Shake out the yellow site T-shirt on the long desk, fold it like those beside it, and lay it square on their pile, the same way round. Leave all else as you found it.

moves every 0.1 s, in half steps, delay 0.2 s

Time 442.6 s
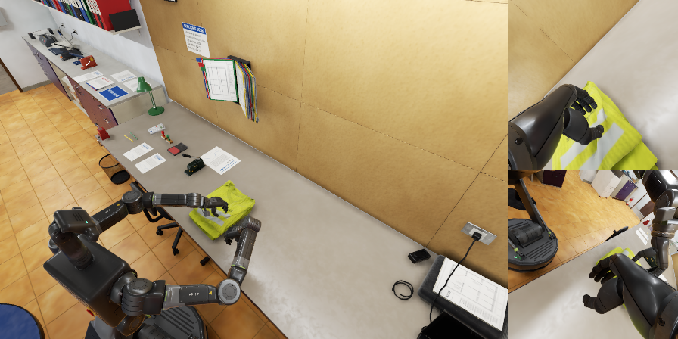C543 R457801436501600500407501536036t515521624i521572625m504572626r488573622l472575609e458765362 L435802488510599505417511445036t515478624i521427625m504428625r488427622l472426609e333749470

hold
hold
hold
hold
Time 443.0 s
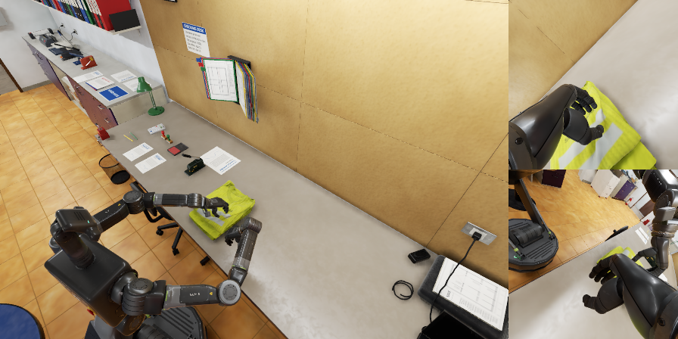C543 R458802436501600500407501536036t515521624i521572625m504572626r488573622l472575609e457765360 L436803489509599505417511445036t515478624i521427625m504427625r488427622l472426609e332749470

hold
hold
hold
R498496498
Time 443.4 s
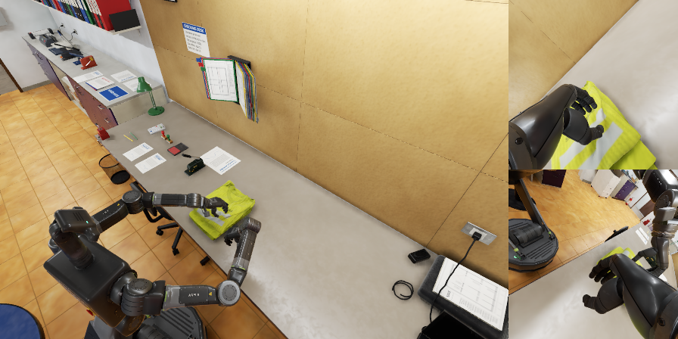C543 R458802436501600500407501536036t515521624i521572625m504572626r488573622l472575609e457765360 L436802489510599505417511445036t515478624i521427625m504427625r488427622l472426609e332749470

hold
R492498508500504500500 L487496507500502500500
R478498529500512500500 L470498521500508502500
R461500556500522500500 L447498540498516502500
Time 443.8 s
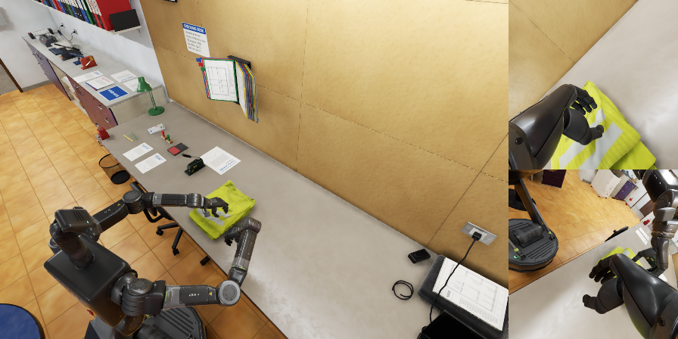C543 R458802436501600500407501536036t515521624i521572625m504572626r488573622l472575609e457765360 L436802489510599505417511446036t515478624i521427625m504427625r488427622l472426609e332749470

R446498580500530500500 L425500560497522505500
R438500591500536500500 L415500568497526505500
R439504593502538500500 L419500567497528505500
R444506588502538500500 L427498559497530505500e449502521
